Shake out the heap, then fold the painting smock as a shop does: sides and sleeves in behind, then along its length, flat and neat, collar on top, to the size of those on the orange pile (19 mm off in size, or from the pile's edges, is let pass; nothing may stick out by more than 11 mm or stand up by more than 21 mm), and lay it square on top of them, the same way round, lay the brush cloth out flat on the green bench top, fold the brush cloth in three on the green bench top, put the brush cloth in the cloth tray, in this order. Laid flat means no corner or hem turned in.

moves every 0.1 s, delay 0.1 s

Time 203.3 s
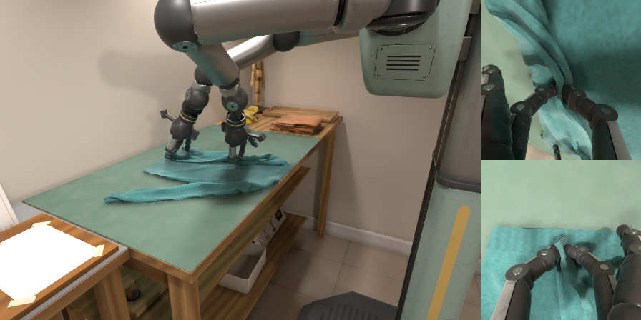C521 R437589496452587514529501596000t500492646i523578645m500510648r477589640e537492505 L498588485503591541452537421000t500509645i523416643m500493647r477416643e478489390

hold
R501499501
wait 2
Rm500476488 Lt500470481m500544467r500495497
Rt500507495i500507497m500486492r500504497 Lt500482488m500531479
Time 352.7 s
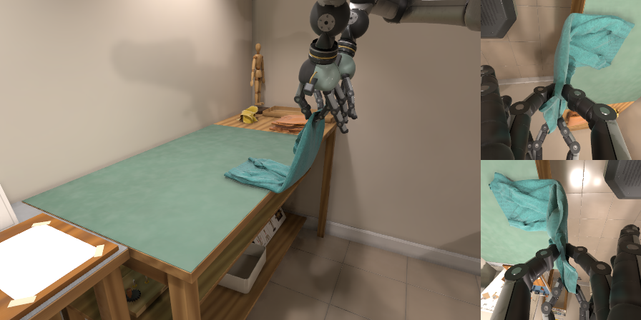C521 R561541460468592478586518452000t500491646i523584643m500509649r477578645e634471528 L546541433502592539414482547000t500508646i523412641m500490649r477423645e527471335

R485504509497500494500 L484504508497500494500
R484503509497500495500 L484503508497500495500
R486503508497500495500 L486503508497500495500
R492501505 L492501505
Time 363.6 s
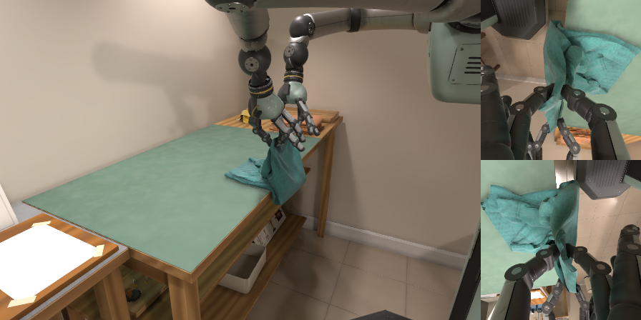C521 R537562472490594466587492451000t500491646i523584643m500509649r477578645e603478539 L522561445524594526413509548000t500508646i523412641m500490649r477423645e500477354

R501499499500500500500
R502499499
hold
hold
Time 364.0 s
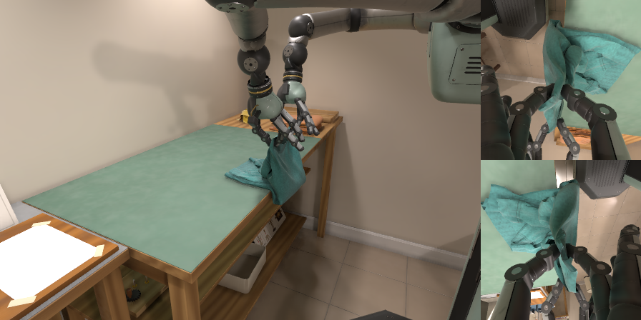C521 R537562472490594466587492452000t500491646i523584643m500509649r477578645e602478538 L522561445523594526413509548000t500508646i523412641m500490649r477423645e500477354

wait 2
R495501503499500498500 L495501503499500498500
R489503506498500496500 L489503506498500496500
R486504508498500495500 L486504507498500495500
R486503508498500496500 L486504507498500495500
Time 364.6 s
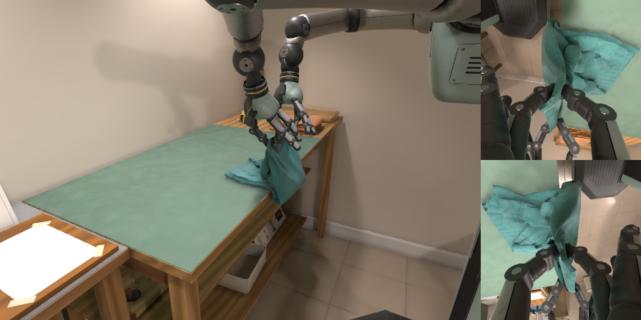C521 R535562473493593465587488452000t500491646i523584643m500509649r477578645e600478537 L520562446526593525413512548000t500508646i523412641m500490649r477423645e500478356

R487503507497500496500 L487503507497500496500
R488503506498500496500 L488502507497500496500
R488503507498500496500 L487503506498500496500
R487504507498500496500 L487504505498500496500
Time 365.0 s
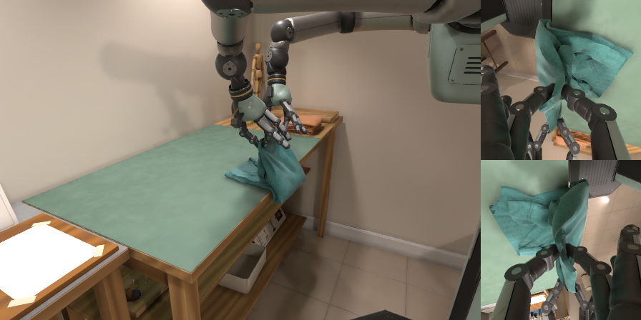C521 R529564477499592461586481452000t500491646i523584643m500509649r477578645e595478534 L513564450533592521414520547000t500508646i523412641m500490649r477423645e500478363

R488506506498500496500 L489506505498500496500
R491508505498500496500 L491507504498500497500
R493508504498500496500 L492508504497500497500
R493507504498500496500 L492507504498500496500
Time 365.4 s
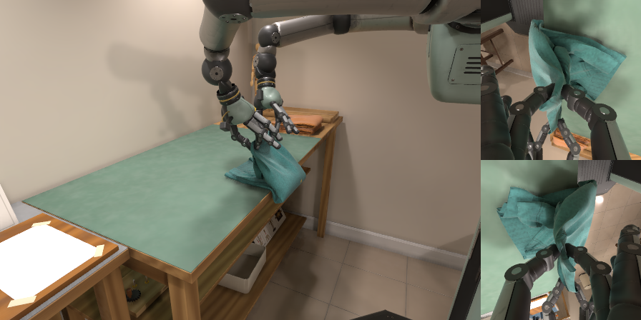C521 R523567480506591458584473454000t500491646i523584643m500509649r477578645e588480529 L508567452539590518416527546000t500508646i523412641m500490649r477423645e500479370

R492507505498500496500 L492507504498500496500
R492508505498500497500 L492507504498500497500m500529485
R492507505498500497500 L493507505498500497500t500484492
R493507505499501496500 L493507504498500496500
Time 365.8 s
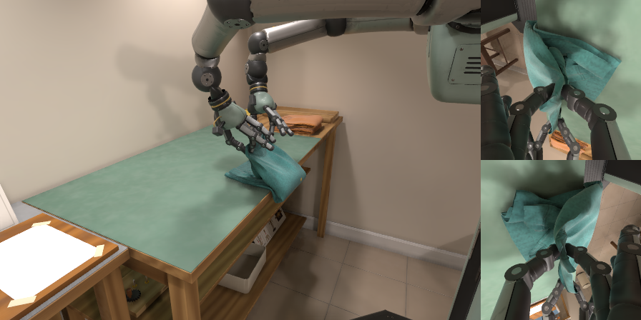C521 R519571482511588455583466455000t500491646i523584643m500509649r477578645e582481523 L504570454544588515418534546000t500508646i523412641m500490649r477423645e502481379

R492507504499501496500 L493507504498500496500
R493507503498500496500 L493507504498500497500
R495507502498500496500 L495508504498499497500
R496508502498500497500e481504473 L497508503498499497500e513505533
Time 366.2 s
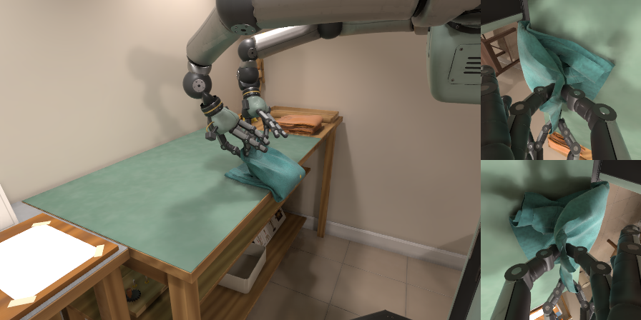C521 R516574484516586452580460455000t500491646i523584643m500509649r477578645e575483514 L500574456550586512420540544000t500508646i523412641m500490649r477423645e505483389

R498508502498500497500 L497508502498500497500e516505533
R498508502499500497500 L497507502498500497500e516508531
R498509502499500497500 L498509501498500497500
R496507502498500497500 L497508502498500497500
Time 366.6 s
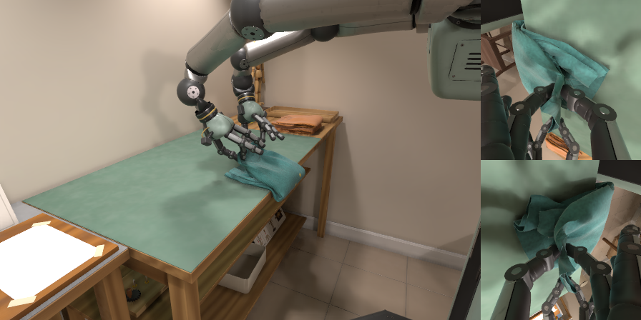C521 R514577485520584449578455457000t500491646i523584643m500509649r477578645e568486503 L498577458554584510422545543000t500508646i523412641m500490649r477423645e511485401

R496507501498500497500 L497508502498500497500
R498506501499500497500 L498506501499500497500
hold
hold
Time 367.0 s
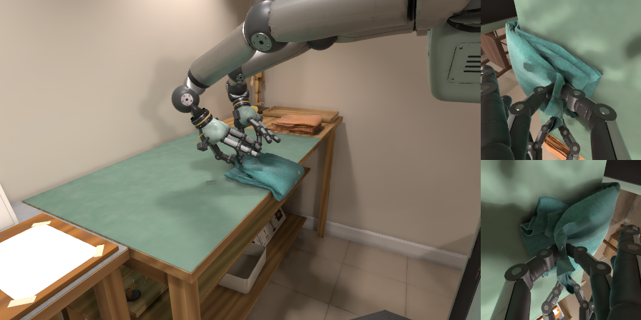C521 R511581486525581447575449458000t500491646i523584643m500509649r477578645e564492493 L496581459559581507425551541000t500508646i523412641m500490649r477423645e517491410

hold
hold
hold
R503499499
hold
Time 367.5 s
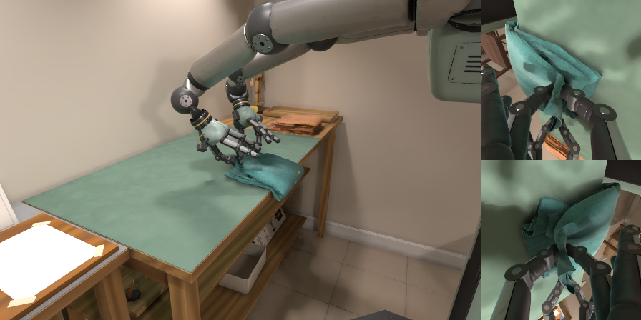C521 R511582487525581447575449458000t500491646i523584643m500509649r477578645e564492493 L496581459559581507425551541000t500508646i523412641m500490649r477423645e517492410

hold
L502498498
hold
hold
hold
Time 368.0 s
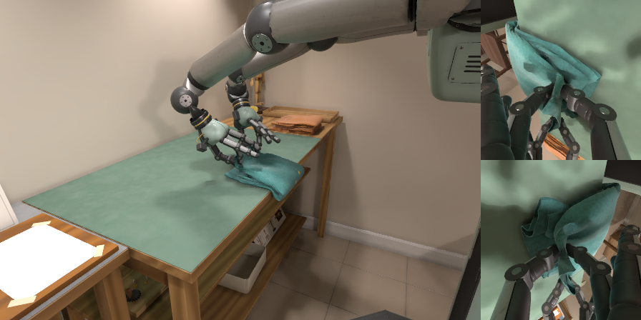C521 R511582486525581447575449458000t500491646i523584643m500509649r477578645e564492493 L496581459559581507425551541000t500508646i523412641m500490649r477423645e517492410

R503500499t500514493i500503498m500475487r500502499 L502500499t500487493i500498499m500525486r500497499
R502501499t500501497i500511492m500491493r500512494 L502502499t500500497i500496497m500509493r500488494
R502502499t500487499i500517487m500509497r500514492e500504499 L501502499t500514499i500490492m500491497r500486492e502504501
R502501500t500482499i500515489m500516497r500517489 L500501499500500500500t500519500i500491493m500485498r500483490
R502501500t500481500m500519499r500513491e501503501 L501502498t500520500i500491493m500482499r500485489
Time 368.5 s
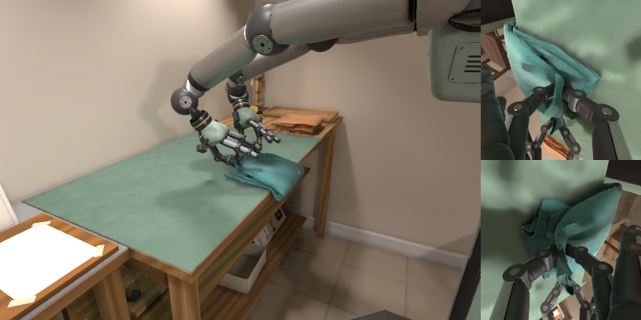C521 R511583486525581447575449458003t500489645i523589640m500510647r477586641e564492493 L496582459559580507425552541003t500510644i523408638m500490647r477414641e517492410

R502502499t500488500m500512500r500511492e501503501 L502502498t500512500i500493494m500489500r500488491
Rt500495500m500505500r500507494 Lt500505500r500495496
R502499500500500500500i500504497 L502499499
Rm500499500r500502498 Li500497497m500500501r500497497
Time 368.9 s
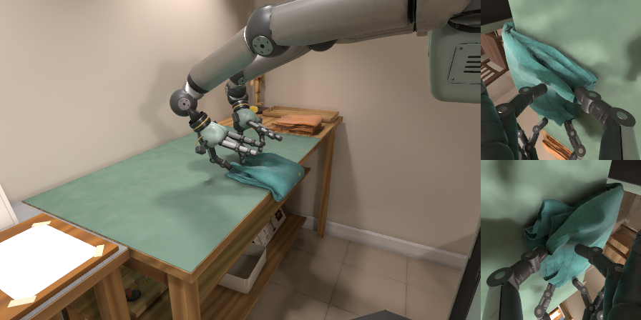C521 R511583487525581447575449458036t500473645i523597634m500526646r477601631e564492494 L495583459559580507425552541036t500528645i523400631m500474646r477400632e517493410

Ri500504496 Lr500498498
Ri500503497 Lm500501500
hold
hold
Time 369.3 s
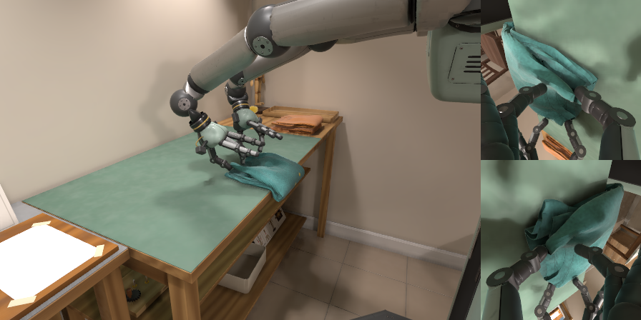C521 R511584487526581447575449458035t500472645i523601630m500525646r477603629e564492494 L495583459559580507425552541036t500528645i523400632m500474647r477397629e518493410

hold
hold
R499499500502500504500 L499499501502500504500
R496499501504500508500 L497499503504500508500e493492492
R495498502505500509500 L497498504505500509500
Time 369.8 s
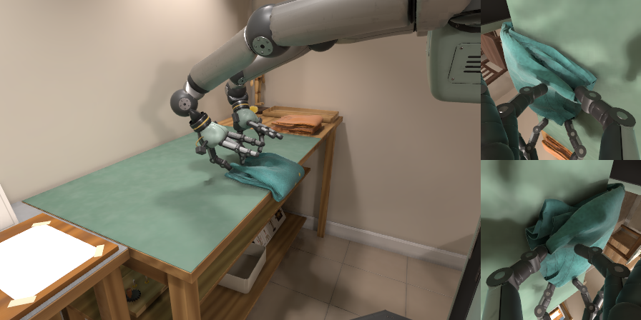C521 R511584487525581447576450458035t500472645i523602629m500525646r477603629e564492495 L495583459558581507425551542035t500528645i523400632m500475646r477397629e517493410

R495498502505500508500 L497498504505500509500
R495499502504500507500 L496499504504500507500
R495499502503500506500 L495499503503500506500
R496500503503500506500 L495499502502500505500
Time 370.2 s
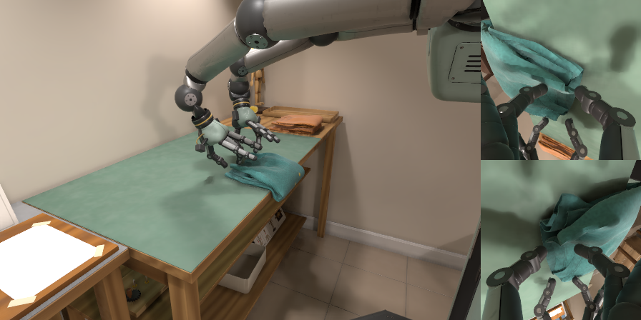C521 R507584489513588454582464455035t500472645i523602629m500525646r477603629e567488502 L492583462547587514419536545035t500528645i523400631m500475646r477397629e512489403

R496500503503500505500 L495499502503500505500
R495499503503500505500 L496500503503500505500
R495499502503500505500 L495500502503500505500
R495500502502500505500 L495500502503500505500
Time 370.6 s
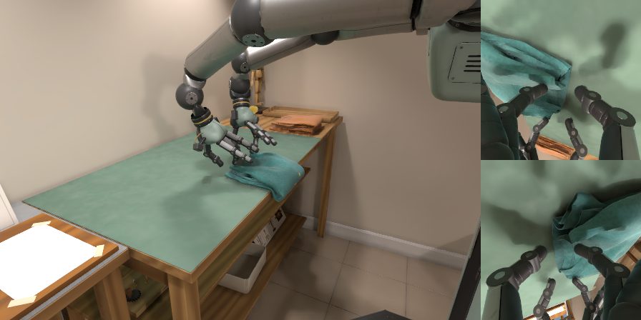C521 R504584490506591458584473454035t500472645i523602629m500525646r477603629e569487506 L489584464540590517416528546035t500528645i523400631m500475646r477397629e510488399

R495499504503501505500 L495498501503500505500
R497492502503500506500 L497491501503500506500
R500483501504500507500 L498483500503499507500
R501479500504500507500 L499478500504499507500
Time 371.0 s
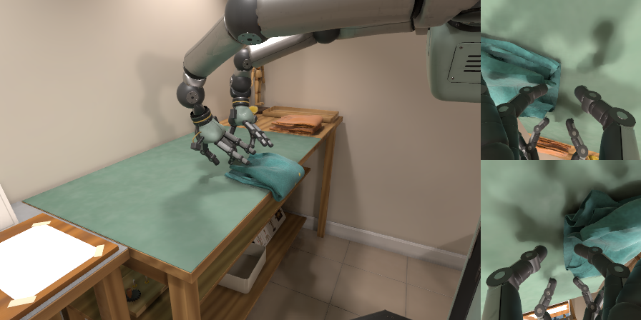C521 R501583492499592462586481452035t500472645i523602629m500525646r477603629e572486511 L486583465532592521414519548035t500528645i523400631m500475646r477397629e507486394

R502480498503500507500 L502479499504500507500
R509480494504500507500 L509479495504500507500
R517479489504500507500 L518479491504500507500
R521479487504500508500 L522478489504500507500
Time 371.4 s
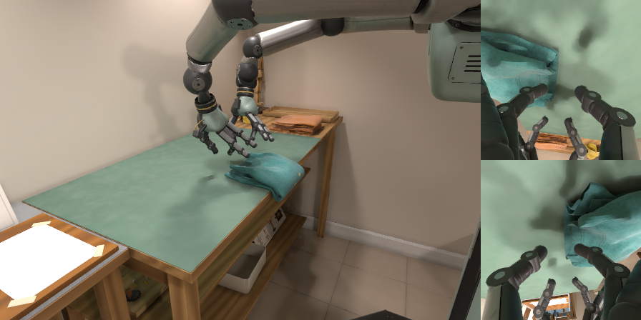C521 R502575491489594468587494452035t500472645i523602629m500525646r477603629e581480522 L487574465522594527412507548035t500528645i523400631m500475646r477397629e502480381

R523480488504500508500e525488521 L523478489504500507500
R522479489504500507500 L523480489504500507500
R521479489503500507500 L521481488504501507500
R520479488503500507500 L520480488505501507500e499489477
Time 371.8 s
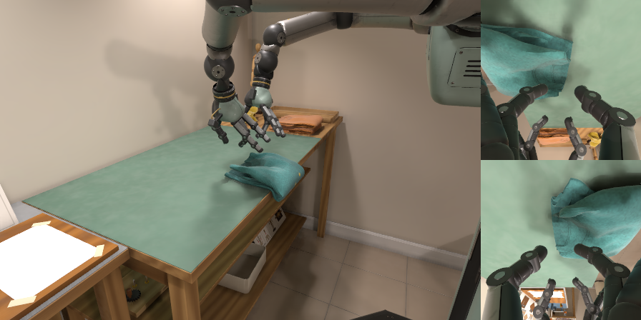C521 R509567487479594473587506451035t500472645i523602629m500525646r477603629e592474532 L495566461512594532412495548035t500528645i523400631m500475646r477397629e500477366

R520483489504500506500e515493510 L520483488504500507500
R512488492502499504500 L513489492
hold
R500498501500500500500 L500499501500500500500
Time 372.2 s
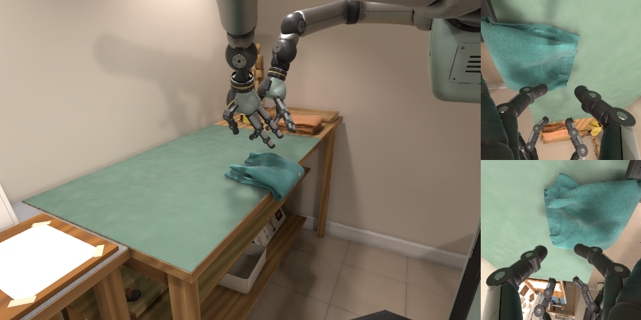C521 R517559482469593478586517452035t500472645i523602629m500525646r477603629e600471536 L503559456502593538414483547035t500528645i523400631m500475646r477397629e500473357

R500500501
hold
hold
hold
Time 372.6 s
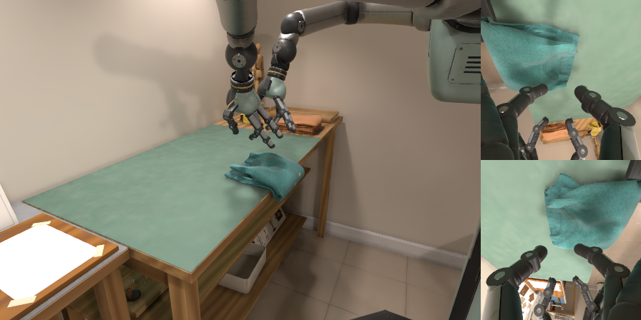C521 R517559482469593478586517452035t500472645i523602629m500525646r477603629e600471536 L503558456502593538414483547035t500528645i523400631m500475646r477397629e500473357

L500499500
R500499499
hold
hold
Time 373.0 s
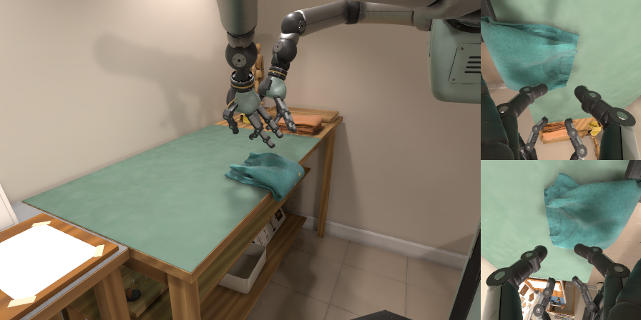C521 R517559482469593478586517452035t500472645i523602629m500525646r477603629e599471536 L503558456502593538414483547035t500528645i523400631m500475646r477397629e500473357

hold
B496500500
B483500500
B468501500
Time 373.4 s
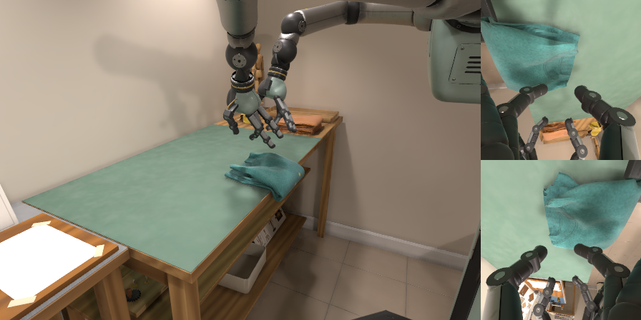C521 R518559482469593478586517452035t500472645i523602629m500525646r477603629e600471536 L503559456503593538414483547035t500528645i523400631m500475646r477397629e500473357

B456501500
B453501500
B459501500
R497502502 B472501500
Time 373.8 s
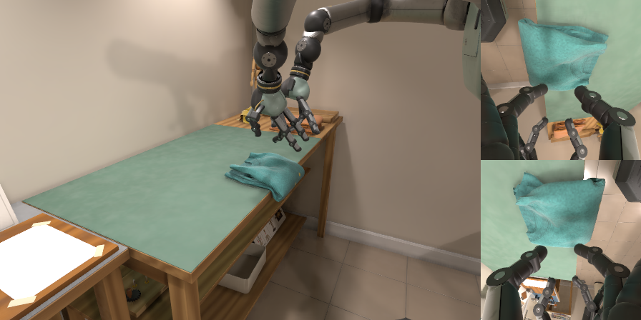C521 R536557471469592479586518452035t500472645i523602629m500525646r477603629e615471528 L521557445502592538414482547035t500528645i523400631m500475646r477397629e515473347

hold
hold
hold
hold
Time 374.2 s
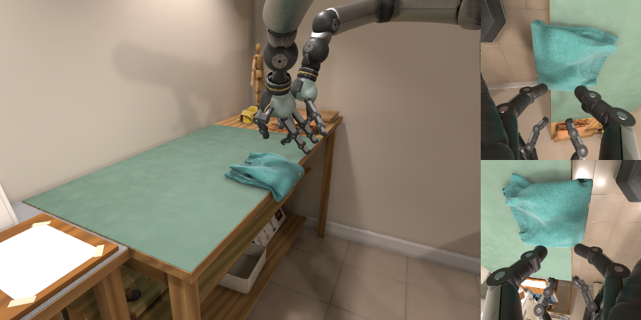C521 R538559470469593478586517452035t500472645i523602629m500525646r477603629e620471523 L523559444502593538414483547035t500528645i523400631m500475646r477397629e521474345

hold
hold
hold
hold
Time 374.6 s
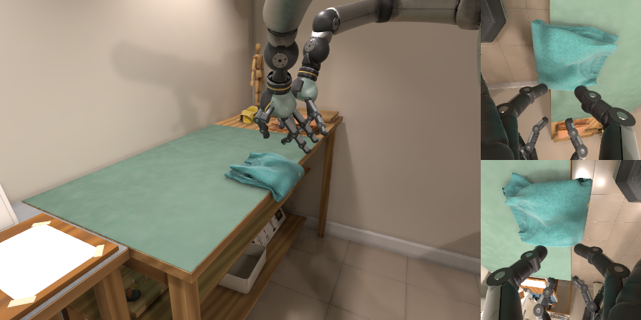C521 R539558469469593478586518452035t500472645i523602629m500525646r477603629e621471524 L525558443502593538414483547035t500528645i523400631m500475646r477397629e521473344

hold
hold
Lm500499500r500501500
Lt500508503i500501501m500491503r500505504
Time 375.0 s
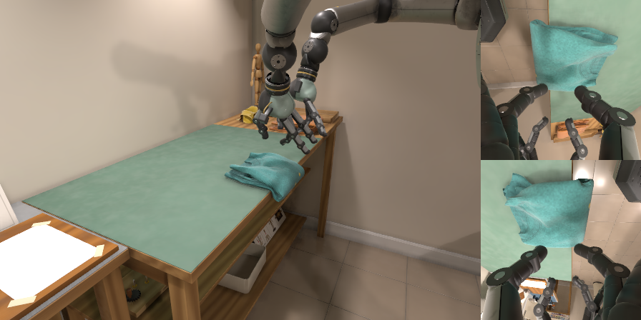C521 R538559470469593478586517452035t500472645i523602629m500525646r477603629e621471524 L524559444502593538414483547035t500528645i523400631m500475646r477397629e521473344

Lt500524505i500508506m500477504r500514510
Lt500536503i500519512m500461502r500522515
Lt500540498i500523513m500461498r500524514
Li500518509m500473496
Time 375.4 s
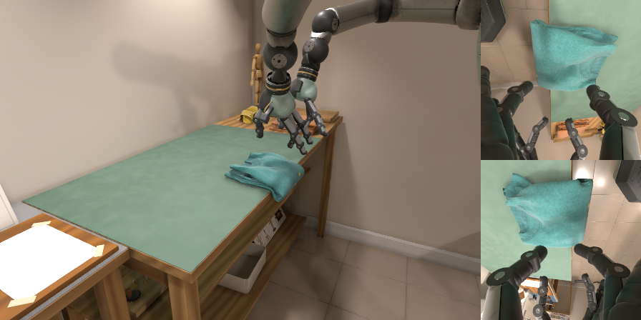C521 R538559470469593478586517452035t500472645i523602629m500525646r477603629e621471524 L524558443502593538414483547088t500552650i523412640m500446651r477413640e521473344

Lt500516496m500486496
Lt500509497
hold
Rm500501500
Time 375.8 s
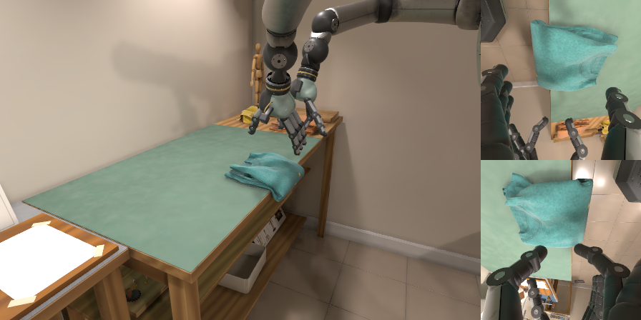C521 R538559469469593478586517452035t500472645i523602629m500525646r477603629e621471524 L524558443502593538414483547126t500573646i523425646m500427647r477426646e521473344

Rt500492503i500496504m500508503r500495504
Rt500476505i500486510m500525504r500486510
Rt500464503i500477515m500535503r500477515
Rt500460498i500478513m500535499r500476514
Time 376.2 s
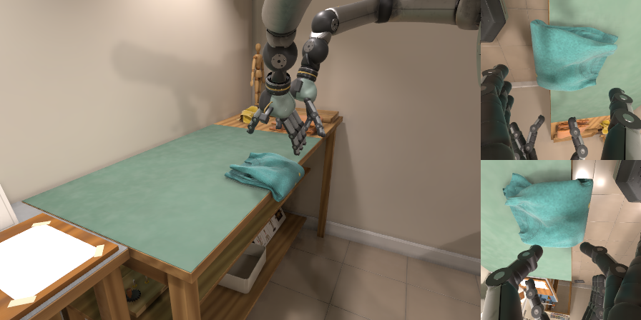C521 R538559470469593478586517452062t500461649i523595636m500540650r477595635e621471524 L524558443502593538414483547126t500576645i523425646m500426646r477426646e521473344

Ri500483508m500528496
Rt500484496i500491504
Rt500491497
hold
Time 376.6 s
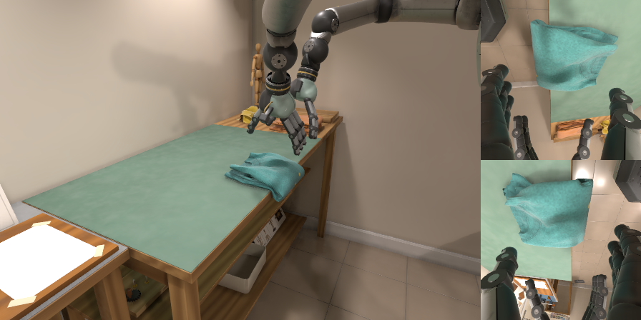C521 R538559470469593478586517452126t500429647i523575646m500573647r477575646e621471524 L524558443502593538414483547126t500576645i523425646m500426646r477426646e521473344

hold
Re500512501
Re501524503
Re501529502
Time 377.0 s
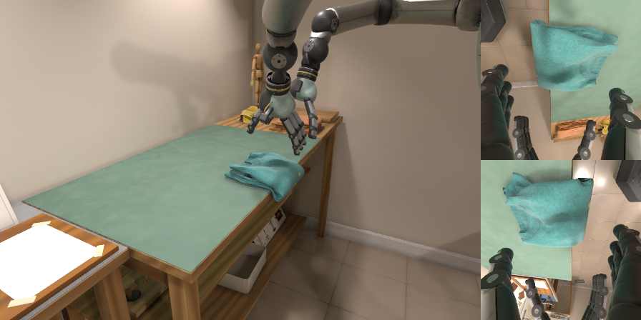C521 R538559469469593478586518452126t500424645i523574646m500574647r477574647e621473524 L524558443502593538414483547126t500576645i523425646m500426646r477426647e521474344

Re500527500 Le500504502
Re500528499
Re499526497
Re498527496
